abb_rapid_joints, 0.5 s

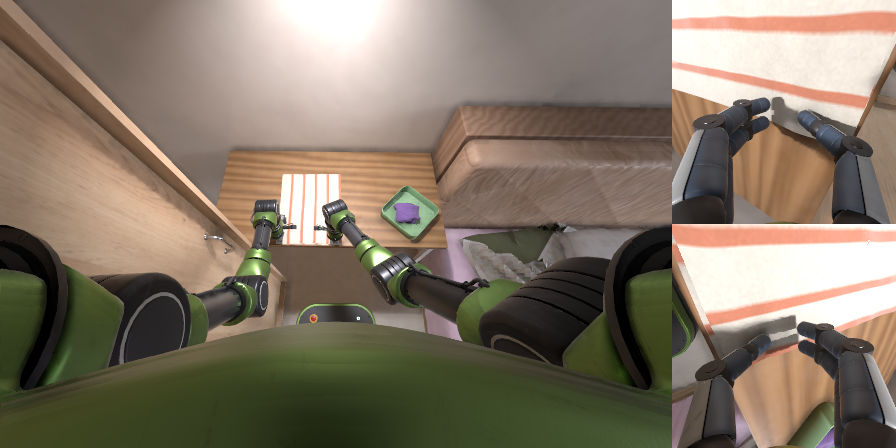R joints -30 17 52 8 -81 28, 504 4 807, 43 0 -91, 90 -1 43, 29, tips 0 -23 145, 12 23 147, -12 23 147. L joints 3 7 65 -1 -87 -3, 510 242 807, 42 0 -91, -91 1 -42, 30, tips 0 24 145, 12 -23 146, -12 -23 146. Torso joints 806. Base. Head 0 66. Camera 93 1 1789, 40 0 -91, 0 -100 0
T_ROB_R: MoveAbsJ [-29.8,16.9,51.7,7.7,-81.3,28.5], vmax, fine, tool0;
T_ROB_R: g_MoveTo 29.2;
T_ROB_R: Set_thumb [0.0,-23.3,145.2];
T_ROB_R: Set_index [11.5,22.8,146.6];
T_ROB_R: Set_middle [-11.5,23.1,146.8];
T_ROB_L: MoveAbsJ [3.1,7.2,64.9,-0.8,-87.1,-3.4], vmax, fine, tool0;
T_ROB_L: g_MoveTo 30.0;
T_ROB_L: Set_thumb [0.0,23.7,145.4];
T_ROB_L: Set_index [11.5,-23.3,146.4];
T_ROB_L: Set_middle [-11.5,-23.5,146.4];
Set_torso [806.2];
Set_base [0.0,0.0,0.0];
Set_head [0.0,66.0];

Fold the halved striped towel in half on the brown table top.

T_ROB_R: MoveAbsJ [-30.7,14.8,53.9,7.9,-81.3,29.3], vmax, fine, tool0;
T_ROB_R: g_MoveTo 30.7;
T_ROB_R: Set_thumb [0.0,-25.1,146.0];
T_ROB_R: Set_index [11.5,22.7,146.7];
T_ROB_R: Set_middle [-11.5,23.9,146.9];
T_ROB_L: MoveAbsJ [3.2,4.9,67.1,-0.9,-86.9,-3.5], vmax, fine, tool0;
T_ROB_L: g_MoveTo 30.9;
T_ROB_L: Set_thumb [0.0,24.4,145.5];
T_ROB_L: Set_index [11.5,-24.1,146.5];
T_ROB_L: Set_middle [-11.5,-24.3,147.0];
Set_base [-0.1,0.0,0.0];
Set_head [0.1,65.9];
